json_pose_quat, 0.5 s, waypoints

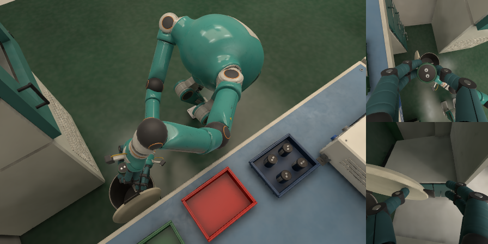R 689 348 606, 66 73 -16, 12 11 99, 73, tips 0 -45 145, 12 45 147, -12 45 147. L 702 355 927, 46 -19 -87, -25 -97 8, 26, tips 0 23 145, 12 -18 146, -12 -22 146. Camera 661 630 1608, -26 -39 -88, -82 57 -1
{"right": {"position": [0.689, 0.348, 0.606], "rotation": [0.227, 0.279, 0.709, 0.607], "gripper": 0.073, "thumb": [0.000, -0.045, 0.145], "index": [0.012, 0.045, 0.147], "middle": [-0.012, 0.045, 0.147]}, "left": {"position": [0.702, 0.355, 0.927], "rotation": [0.072, 0.960, -0.110, 0.247], "gripper": 0.026, "thumb": [0.000, 0.023, 0.145], "index": [0.012, -0.018, 0.146], "middle": [-0.012, -0.022, 0.146]}}

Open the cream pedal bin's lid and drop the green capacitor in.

{"right": {"position": [0.685, 0.366, 0.605], "rotation": [0.230, 0.279, 0.702, 0.613], "gripper": 0.075, "thumb": [0.000, -0.046, 0.146], "index": [0.012, 0.046, 0.147], "middle": [-0.012, 0.046, 0.147]}, "left": {"position": [0.702, 0.356, 0.928], "gripper": 0.011, "thumb": [0.000, 0.008, 0.140], "index": [0.012, -0.011, 0.144], "middle": [-0.012, -0.007, 0.141]}}
